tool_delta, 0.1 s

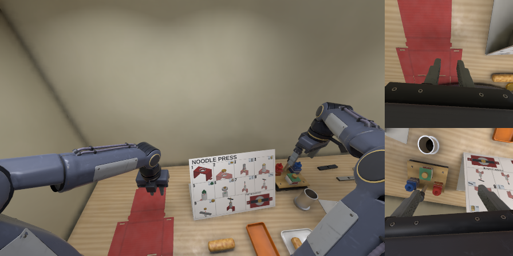R 469 458 396, 0 100 0, -94 0 -35, 110. L -146 553 300, 0 100 0, 100 0 1, 30. Base. Camera 744, 0 60 80, 100 0 0

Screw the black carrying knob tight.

done
